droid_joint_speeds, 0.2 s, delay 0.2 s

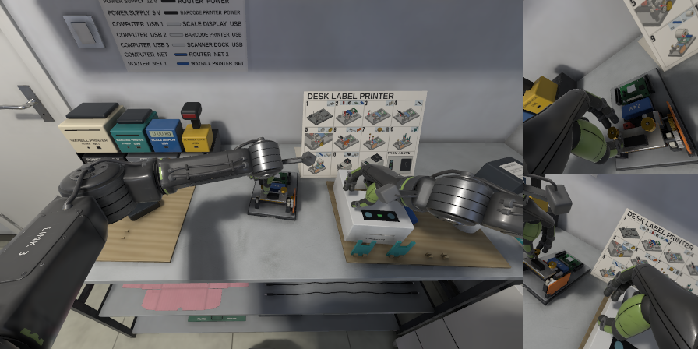R joints 93 77 -103 131 41 -43 74, 462 -231 971, 23 26 -94, 96 8 26, 29, tips 15 25 125, 23 69 125, 6 69 125, -10 40 66, -22 39 59. L joints 79 13 -87 89 41 -86 84, 551 -10 912, 2 -1 -100, -99 -13 -2, 23, tips 15 -27 124, 24 -66 125, 6 -66 125, -10 -41 63, -22 -39 58. Torso joints 408. Base. Head 0 43. Camera 105 -2 1382, 73 0 -69, 0 -100 0

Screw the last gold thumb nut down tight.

[-0.01, -0.01, -0.01, 0.00, -0.03, 0.00, 0.02, 0.69, 0.000, 0.000, 0.000, 0.000, 0.000, 0.000, 0.000, 0.000, 0.000, 0.000, 0.000, 0.000, 0.000, 0.000, 0.000, 0.16, -0.73, -0.13, -1.31, 0.53, -0.67, 1.35, 0.76, 0.000, 0.000, 0.000, 0.000, 0.000, 0.000, 0.000, 0.000, 0.000, 0.000, 0.000, 0.005, 0.000, 0.003, 0.005, 0.006, 0.000, 0.000, 0.00, 0.00, 0.00]
